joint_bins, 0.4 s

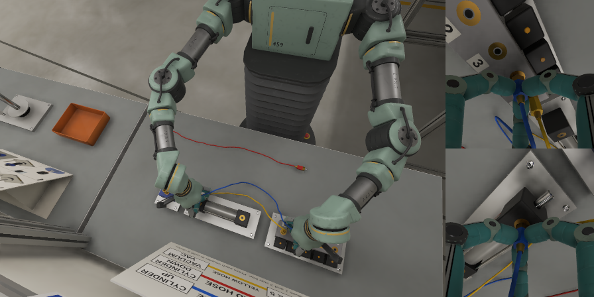R joints 85 20 -93 50 -113 92 -13, 658 -166 76, 4 14 -99, -96 -26 -8, 9, tips 0 -11 131, 12 8 132, -11 6 131. L joints 76 20 -70 54 107 -104 -117, 660 173 77, 8 -12 -99, 100 0 8, 9, tips 0 11 131, 10 -8 132, -12 -6 131. Torso joints 402. Base. Camera 762 56 883, -36 -23 -90, -33 94 -11

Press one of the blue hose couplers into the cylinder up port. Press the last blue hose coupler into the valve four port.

127 127 128 125 128 127 126 9 128 128 128 128 128 128 128 128 128 127 126 128 124 127 130 125 0 128 128 129 128 128 128 128 128 128 128 128 128 128
